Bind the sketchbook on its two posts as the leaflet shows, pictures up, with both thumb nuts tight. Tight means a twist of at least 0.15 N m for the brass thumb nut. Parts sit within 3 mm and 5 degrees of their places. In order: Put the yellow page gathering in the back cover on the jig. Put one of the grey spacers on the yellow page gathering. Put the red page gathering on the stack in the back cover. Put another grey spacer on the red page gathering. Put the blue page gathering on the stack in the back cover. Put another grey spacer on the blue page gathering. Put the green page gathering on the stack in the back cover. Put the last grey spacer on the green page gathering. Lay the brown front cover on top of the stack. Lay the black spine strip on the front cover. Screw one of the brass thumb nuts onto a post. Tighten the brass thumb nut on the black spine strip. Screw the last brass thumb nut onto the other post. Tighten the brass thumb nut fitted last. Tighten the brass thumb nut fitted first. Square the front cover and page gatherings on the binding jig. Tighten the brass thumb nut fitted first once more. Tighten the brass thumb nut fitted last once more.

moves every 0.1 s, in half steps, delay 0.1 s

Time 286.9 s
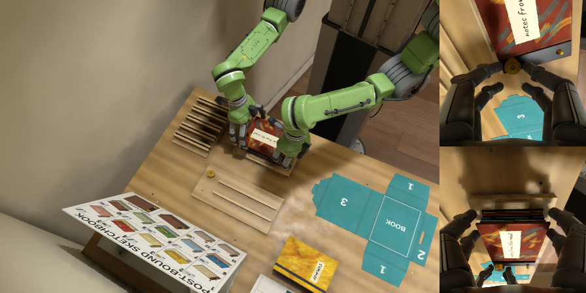C562 R500744388521597488549501587107t518439647i518561646m482564646r482437646e530680458 L529739360500600501573499568027t519521647i518478647m482479646r482522647e599687390

Rr500510502 Lt500497499i500504499m500504499r500495499
Lt500492497i500512496m500512496r500488496
Rm500490502 Lt500487494i500520492m500518492r500482492
Rm500489502r500511501 Lt500486495i500520492m500517493r500483493
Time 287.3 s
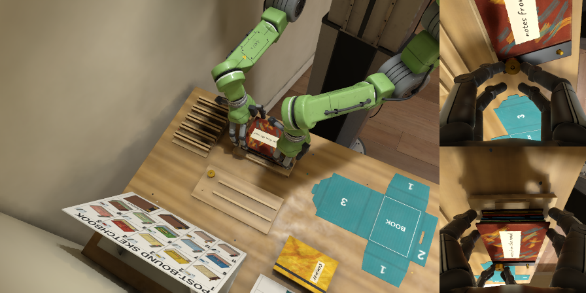C562 R500744388521597488549501587107t518439647i518561646m482563646r482437646e530680458 L529739360500600501573499568020t519517646i518482646m482485645r482515645e599687390

L501498502498506501500m500510496r500490496
Rm500488502 L500498500498520501500t500488496i500517494m500505499r500495499
Rr500512502 L497498497500536500500t500490497i500515495m500502500r500497500
L494498496500552500500t500493497i500512496m500500501r500501500
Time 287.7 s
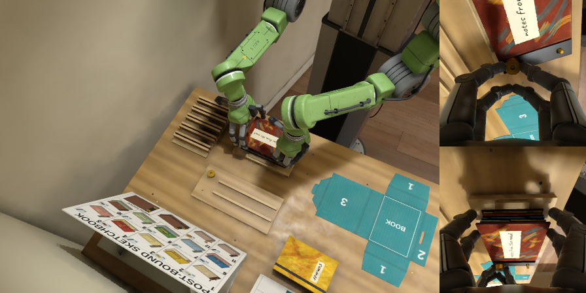C562 R500744388521597488549501587107t518438647i518561646m482563646r482437646e530680458 L529739360500600500577500564018t519516646i518482646m482494642r482506642e599687390

Rm500487502 L492498497500562500500t499495498i500509497m500497501r500503501
L493500499500566500500t499496499i500507498m500495502r500505502
Rr500513502 L493498499500566500500t499497499i500505499m500494502r500505502
Rm500486502 L492498501500566500500i500504499m500495502r500505502
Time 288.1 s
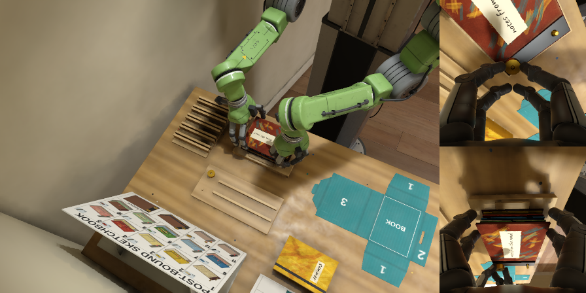C562 R500744388521597488549501587107t518438647i518561646m482563646r482437646e530680458 L527739359501600500596499529019t519517647i518482647m482491644r482509644e597687389

L492500501500566500500t500498499i500504499m500496501r500504501
Rm500485502 L492500501500566500500i500504499
Rr500514502 L492500501500566500500t500497499i500505498m500499500r500501500
L491500504500566500500t500494498i500509497m500503499r500497499
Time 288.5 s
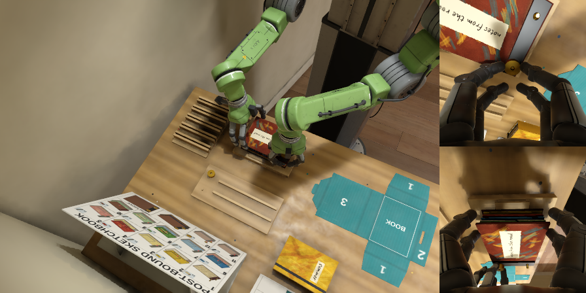C562 R500744388521597488549501587107t518438647i518561646m482563646r482437646e530680458 L526739359501600500598499483021t519518647i518481647m482486646r482514646e596686388

Rm500485501 L492498506500566500500t500493498i500510497m500505498r500495498
Rr500515502 L492498508500566500500t500492497i500511496m500507497r500493497
Rm500484502 L494498507500566500500m500504498r500496498
Rm500484502 L494498507501566502500t499494498i500509497m500501500r500499500
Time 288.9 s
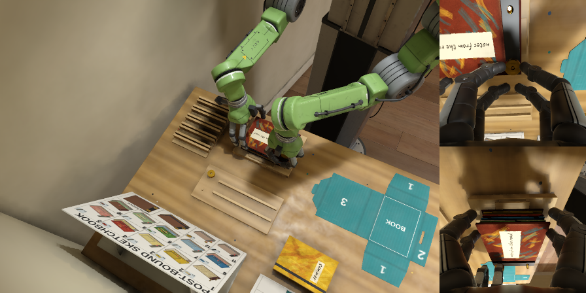C562 R500744388521597488549501587107t518438647i518561646m482563646r482437646e530680458 L524739359501600500580499440019t519517646i518482646m482490644r482510644e594685388

Rr500516503 L494498507501566502500t499495498i500508497m500498501r500502501
Rm500483502 L497498508500566500500
L498498510500566500500t499496499i500507498m500498501r500502501
Rr500517502 L498498512500566500500m500498501
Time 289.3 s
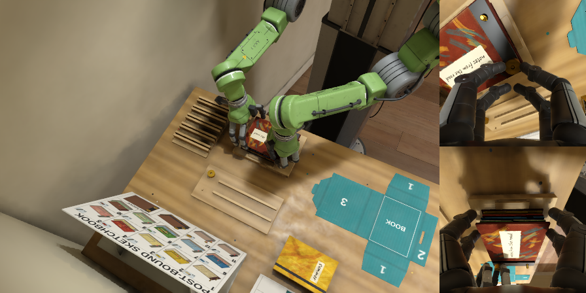C562 R500744388521597488549501587107t518438647i518561646m482563646r482437646e530680458 L522739360501600500545499411019t519517646i518482646m482490644r482510644e594684388

L498498512500568500500m500499500
Rm500482503 L500498511500566500500
Rr500518502 L501498513500566500500m500499501r500501501
Rm500487502r500513502 L503500512500566500500t500496499i500505499
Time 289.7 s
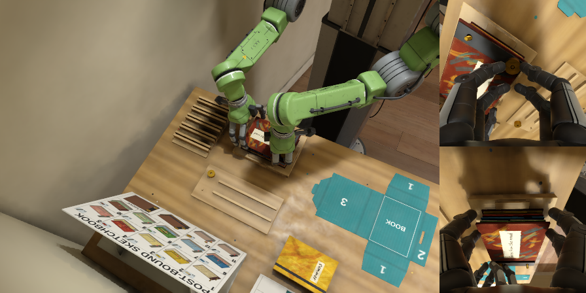C562 R500744388521597487549501587107t518438647i518561646m482560647r482440647e530680458 L522739362501600499499499400017t518516646i518483646m482489644r482511644e594683388

Rr500510501 L507504512500566500500t500499500i500502500m500498501r500502501
Rm500499500r500501500 L508508508500566500500
Rm500502500r500497500 L508510510502566499500t500501501r500502501
Rm500504500r500495500 L509508507500566500500t500502501i500500501m500499501
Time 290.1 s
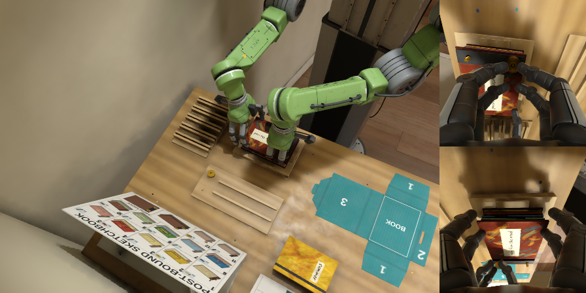C562 R500743388521597487549501587107t518439647i518561646m482554648r482446648e530680458 L522738365500600499454499411011t518513645i518486645m482487645r482512645e594682388

Rm500506499r500494499 L511508506500566500500i500500501m500498501
Rm500505499 L511506506502566499500r500502500
L511506506502566499500
Rm500501500 L511506506503566501500t500498500i500501500r500501500
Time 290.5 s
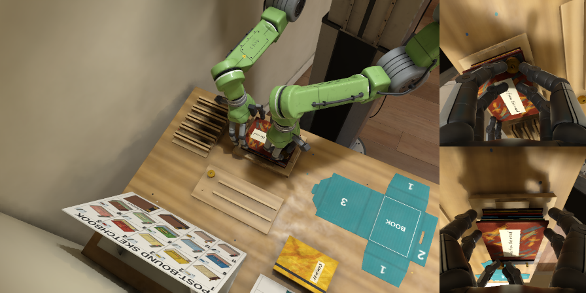C562 R500743388521597487549501587107t518439647i518561646m482561647r482438646e530680458 L523738366500600498419499441016t518516646i518484646m482486646r482514646e596681389

L513504505501566502500
L513502505500566500500t500499500
L513500505500564500500
L512498504502564499500
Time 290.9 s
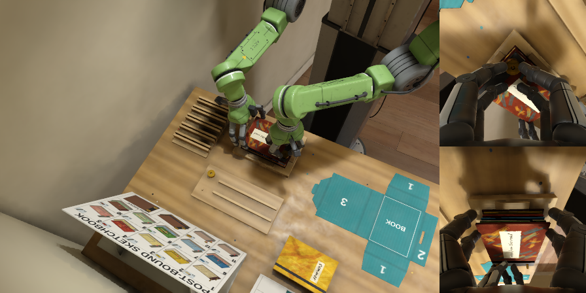C562 R500744388521597488549501587107t518439647i518561646m482562646r482438646e530680458 L525739367500600499401499484015t518515647i518484646m482485646r482515646e599680390

L511500500500566500500
L511502500500566500500t500500499
L512502497500566500500t500499500
L511500495500566500500
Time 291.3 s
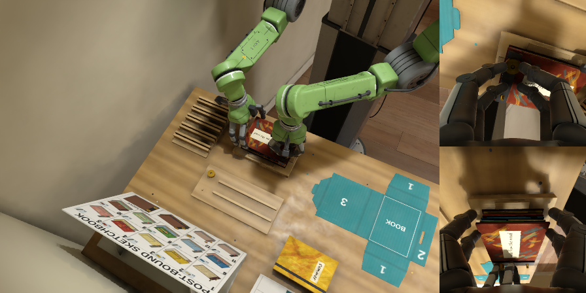C562 R500744388521597488549501587107t518439647i518561646m482562646r482438646e530680458 L527739367500600499405500530016t519516646i518484646m482485646r482515646e601679390

L508498494500566500500
L508500494500564500500t500499500
L508500494500564500500
L510500492500566500500t500499500
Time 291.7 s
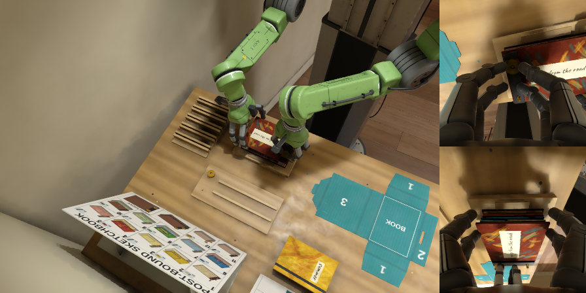C562 R500744388521597488549501587107t518439647i518561646m482562646r482438646e530680458 L529739366500600500428500570015t518515647i518484646m482485646r482515646e602677391

L507500491500566500500
L507500491500566500500
L505502491500566500500
L504502490500566500500
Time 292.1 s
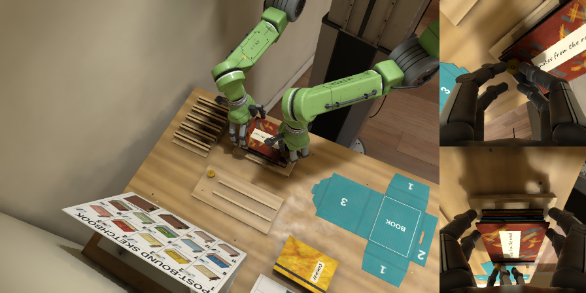C562 R500744388521597488549501587107t518439647i518561646m482563646r482438646e530680458 L530739364499600500467500595017t519516647i518483646m482485646r482515646e603676391

L502502490500558500500
L501500493500546500500
L500498496500530500500
hold
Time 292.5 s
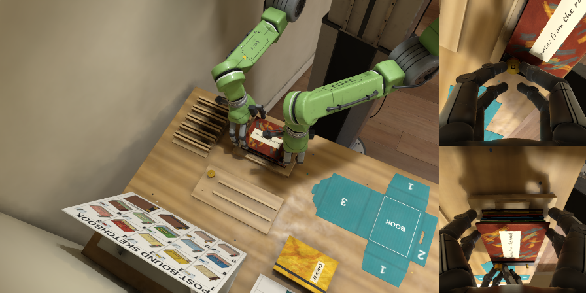C562 R500744388521597488549501587107t518439647i518561646m482563646r482438646e530680458 L530739362499600501508500600015t519515647i518484646m482485646r482515646e602675391

hold
L501498502500500500500
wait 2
Lt500499500
Lt500501500i500501500
Li500499500m500499500r500501500
Lt500502500i500498500m500498500r500502500
Lt500503500i500497500m500497500r500503500
Lt500505500i500495500m500495500r500505500
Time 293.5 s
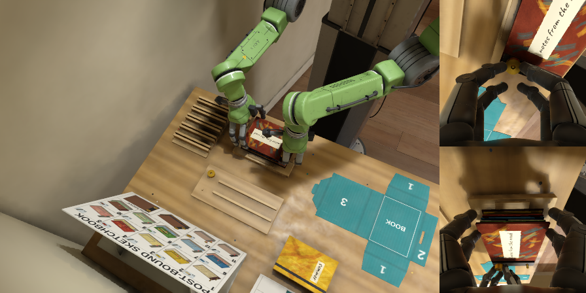C562 R500744388521597488549501587107t518439647i518561646m482563646r482438646e530680458 L530739362500600501514499599017t519517647i518483646m482485646r482516646e602675391

Lt500508499i500492500m500492500r500508500
Li500494500
Lm500495500
Lt500501500r500502500
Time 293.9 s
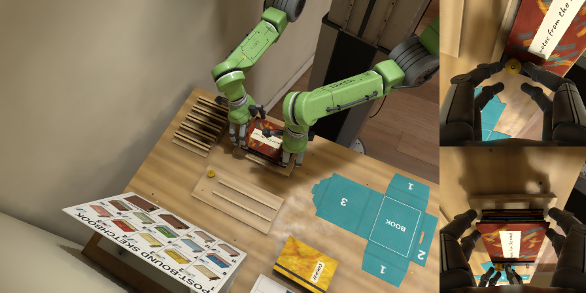C562 R500744388521597488549501587107t518439647i518561646m482563646r482438646e530680458 L530739362500600501514499599032t519525646i518476646m482477646r482523646e602675391

L501498502500492500500
L502496504500480500500
L501496508500462500500
L503498512500444500500
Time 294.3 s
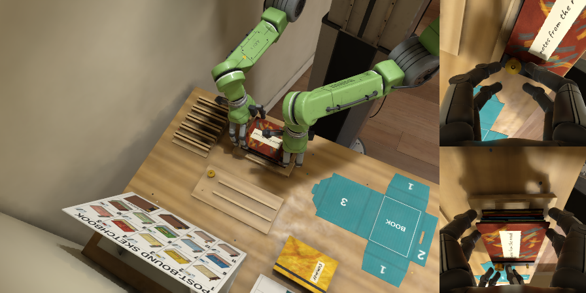C562 R500744388521597488549501587107t518439647i518561646m482563646r482438646e530680458 L530739362500600501507499600034t519526646i518475646m482475646r482524646e602675391

L501500513500432500500
L498500512500428500500
L496502510500430500500
L493502509500430500500
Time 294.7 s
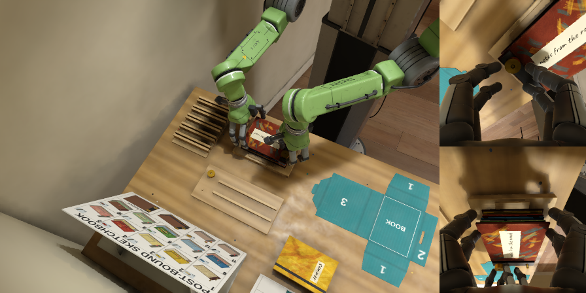C562 R500744388521597488549501587107t518439647i518561646m482562646r482438646e530680458 L530739364500600501464499593034t519526646i518475646m482475646r482525646e602676391

L493502509500428500500
L492498508498428501500
L495500509500430500500
L492500508500430500500
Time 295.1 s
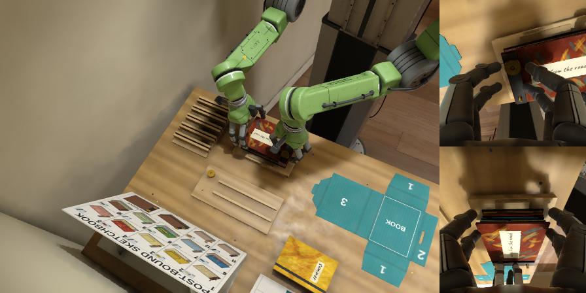C562 R500744388521597488549501587107t518439647i518561646m482563646r482438646e530680458 L528739366499600500424500564034t519526646i518475646m482475646r482525646e602678391

L492502506500430500500
L489502505500428500500
L491502504500436500500
L494502502500450500500
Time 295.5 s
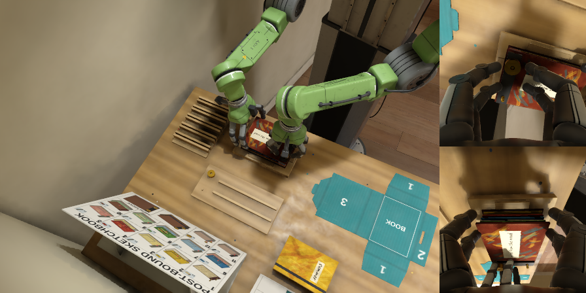C562 R500744388521597488549501587107t518439647i518561646m482562646r482438646e530680458 L526740367499600500402500520034t519526646i518475646m482475646r482525646e600680390

L498500501500468500500
hold
hold
hold
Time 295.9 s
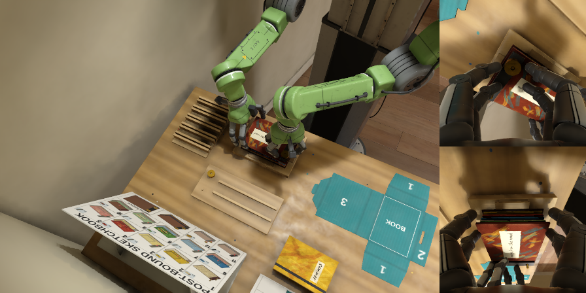C562 R500744388521597488549501587107t518439647i518561646m482562646r482438646e530680458 L526740367500600500400500495034t519526646i518475646m482475646r482525646e599680390

L501500502
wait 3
Li500499500r500501500
hold
hold
L503496501
L502492499498494501500
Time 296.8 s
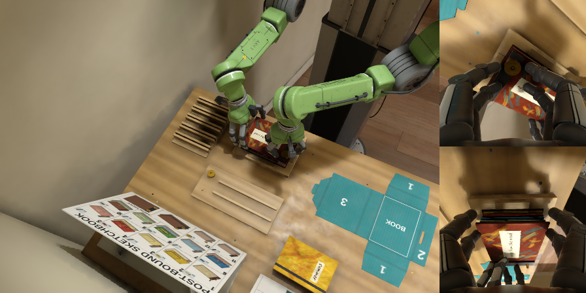C562 R500744388521597488549501587107t518439647i518561646m482562646r482438646e530680458 L526740367500600500400500495035t519526646i518474646m482475646r482525646e599680390

L498494501498480501500
L496496502500464500500
L494500500500444500500
L492500497500430500500
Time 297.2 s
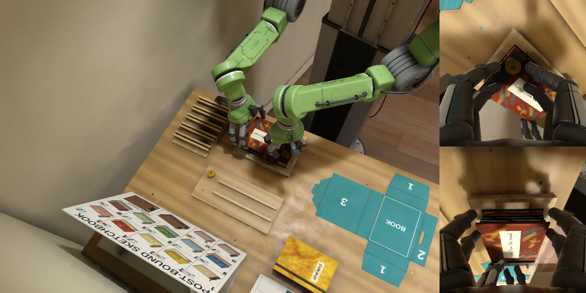C562 R500744388521597488549501587107t518439647i518561646m482563646r482438646e530680458 L525739367500600499403500477035t519526646i518474646m482475646r482525646e599681390

L491500495500422500500
L491498493500422500500
L493498494500422500500
L494498492500422500500
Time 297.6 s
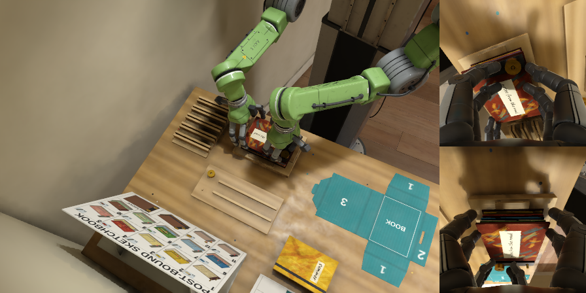C562 R500744388521597488549501587107t518439647i518561646m482562646r482438646e530680458 L523739366500600499428500430035t519526646i518474646m482475646r482525646e596682389

L496498491498422501500
L498498490500422500500
L500498489500422500500
L500498489500422500500
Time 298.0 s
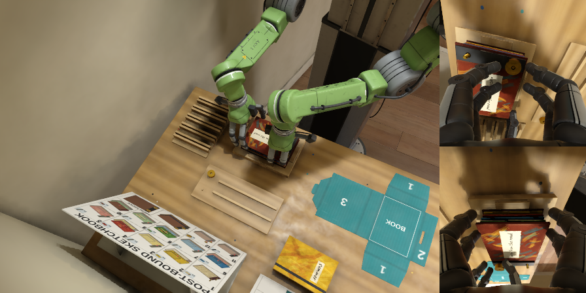C562 R500744388521597488549501587107t518439647i518561646m482563646r482438646e530680458 L522739364501600500476500403035t519526646i518474646m482475646r482525646e595683388

L502500488498422501500
L502500488498422501500
L504500490500422500500
L505498491500422500500
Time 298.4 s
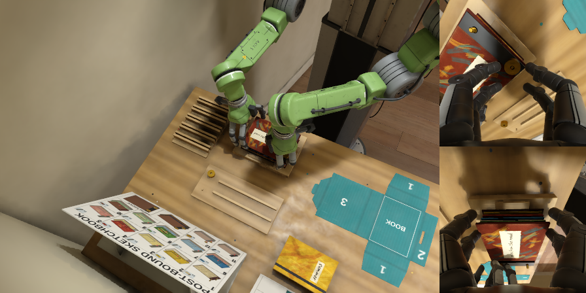C562 R500744388521597488549501587107t518439647i518561646m482563646r482438646e530680458 L522739361501600499531499405035t519526646i518474646m482475646r482525646e594684388

L508500492500422500500
L510498492500422500500
L512498493500422500500
L513496495498422501500
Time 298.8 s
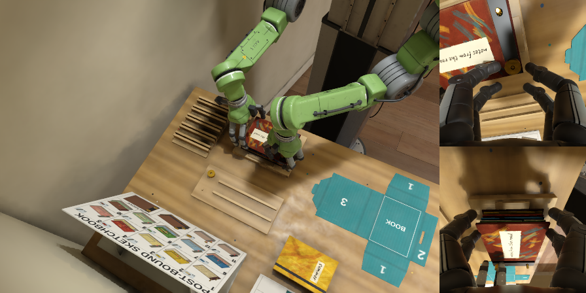C562 R500744388521597488549501587107t518439647i518561646m482563646r482438646e530680458 L523739359501600500576499435035t519526646i518474646m482475646r482525646e594686388

L514498496500422500500
L512498497500426500500
L507500497500440500500
L504500498500458500500
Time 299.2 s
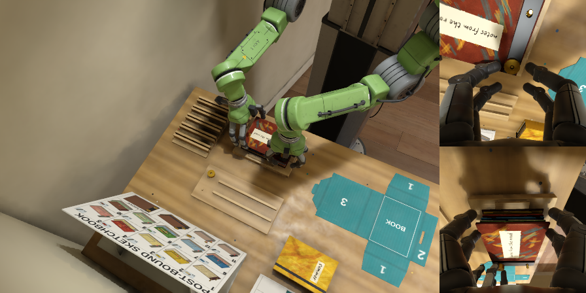C562 R500744388521597488549501587107t518439647i518561646m482562646r482438646e530680458 L526739358501600500599499483035t519526646i518474646m482475646r482525646e595687388

L504504500500478500500
L503506503
L503504503
hold
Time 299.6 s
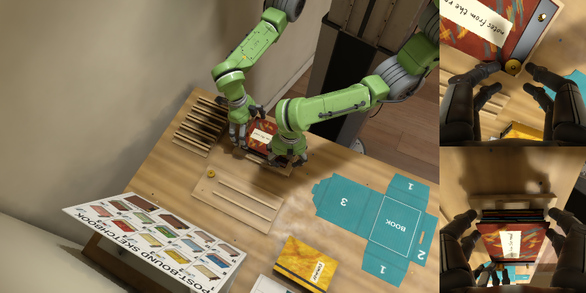C562 R500744388521597488549501587107t518439647i518561646m482562646r482438646e530680458 L526740358501600500600499497035t519526646i518474646m482475646r482525646e596687388

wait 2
L501500502t500496500i500504500m500503500r500497500
L501502502t500495500i500505500m500504500r500496500
Lt500495500m500504500r500496500
Lt500495500i500505500m500504500r500496500
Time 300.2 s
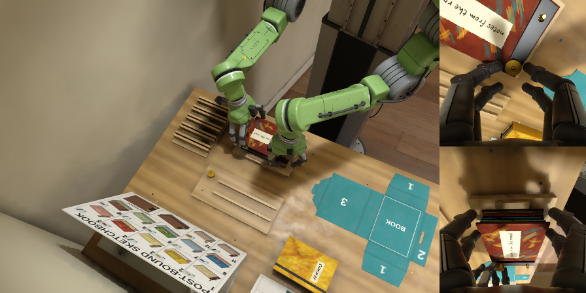C562 R500744388521597488549501587107t518439647i518561646m482562646r482438646e530680458 L526740358501600500600499497028t519522646i518478646m482478646r482523646e596687388

Lt500496500i500505500m500504500r500496500
Lt500495500i500505500m500504500r500496500
Lt500501500i500505500m500504500r500496500
Li500499500m500504501r500496501
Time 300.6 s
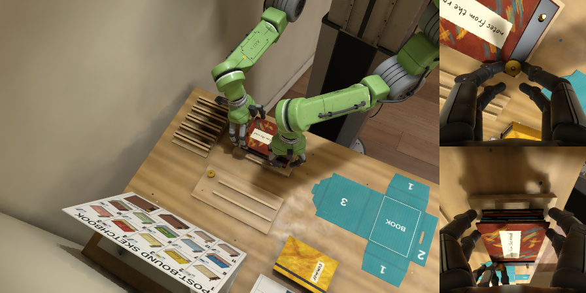C562 R500744388521597488549501587107t518439647i518561646m482562646r482438646e530680458 L526740358501600500600499497020t519518647i518482647m482482646r482518646e596687388

Li500500499m500504500r500496500
Lm500505500r500495500
Lm500505500r500494500
Lm500505500r500495500
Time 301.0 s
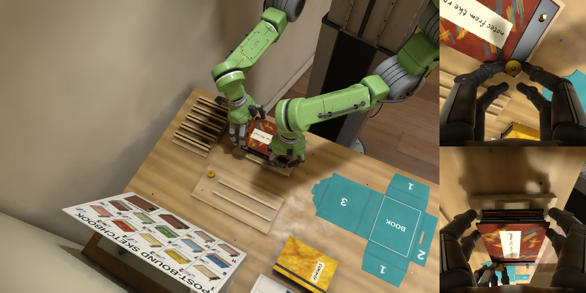C562 R500744388521597488549501587107t518439647i518561646m482562646r482438646e530680458 L526740358501600500600499497022t519520647i518481646m482487647r482513647e596687388

Lm500505500r500495500
Li500499500m500505500r500494500
Lm500505500r500495500
Lt500490497i500514496m500513494r500487494
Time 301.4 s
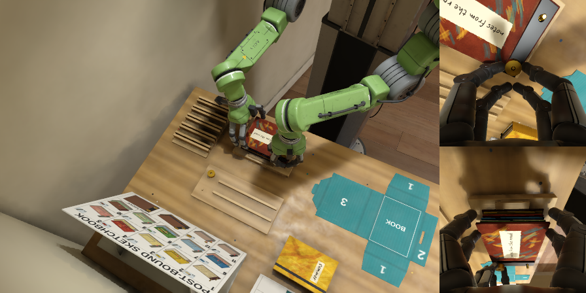C562 R500744388521597488549501587107t518439647i518561646m482562646r482438646e530680458 L526740358501600500600499497023t519520647i518481646m482493647r482507647e596687388

Lt500479492i500528488m500526484r500474484
Lt500472486i500537479m500535474r500465474
Lr500466475
Li500536479m500534476
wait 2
L501498502500510500500
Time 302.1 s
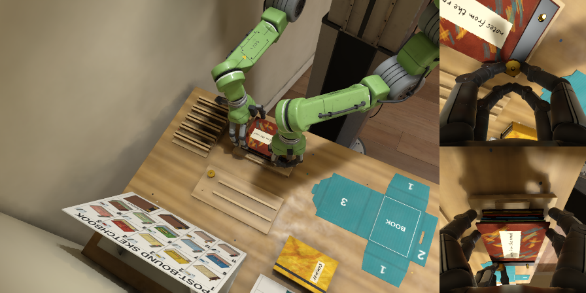C562 R500744388521597488549501587107t518439647i518561646m482562646r482438646e530680458 L526740358501600500600499497016t519516646i518484646m482495645r482505646e596687388

L499498503500522500500
L499498503500528500500
L499498503500530500500
L499498503500530500500
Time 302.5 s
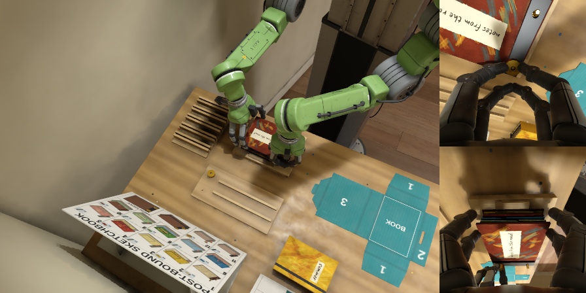C562 R500744388521597488549501587107t518439647i518561646m482563646r482438646e530680458 L525740358501600500598499482010t519513645i518487645m482497645r482503645e596687388

L499498503500528500500t499478489i500533481r500468477
L499498503500528500500
L499498503500526500500
L499500503500518500500
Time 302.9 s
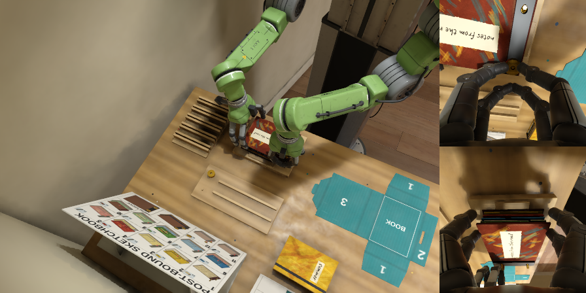C562 R500744388521597488549501587107t518439647i518561646m482564646r482437646e530680458 L525740359501600500593499463011t518513645i518486645m482496645r482503645e595687388

Lt500478488r500468478
L503502501r500470480
Rr500502501 Lm500536475
Lt500487494i500523487m500537475r500470479
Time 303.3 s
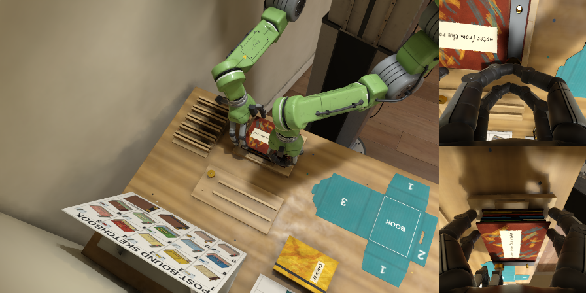C562 R501744388521597487549501587107t518439647i518561646m482564646r482436646e530680458 L524739359501600500591499458000t518504640i518496640m482494646r482501643e594686388

hold
Lt500507506i500493507m500502500r500503503
Lt500506506
Lt500506505i500495505
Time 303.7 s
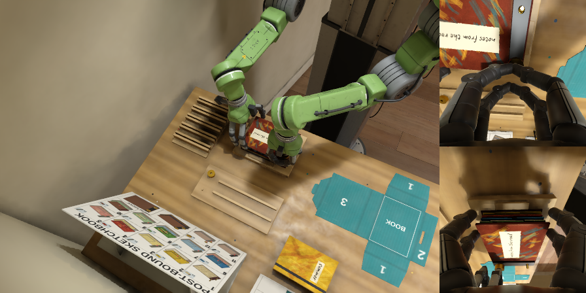C562 R500744388521597487549501587107t518439647i518561646m482563646r482436646e530680458 L524738359501600500591499458000t518503642i518495642m482493647r482502645e594686387

Lt500501503i500499503
Li500502502
Lt500498501
Lt501497501i500503501
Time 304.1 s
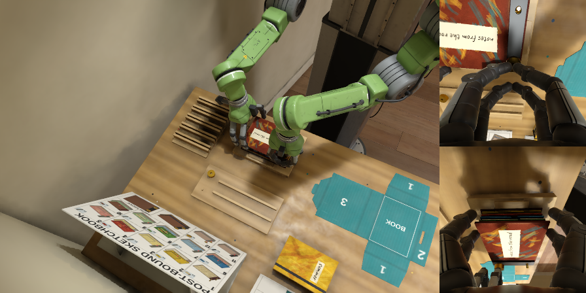C562 R501744388521597487549501587107t518439647i518561646m482563646r482436646e530680458 L524738359501600501591500458000t518507646i518491646m482493647r482506647e594686387

Li500504501
Lt500499500i500504499m500506498r500494498
L505518502t500498498i500505497m500508496r500492496
L507514501t500505499i500497499m500498498r500502498
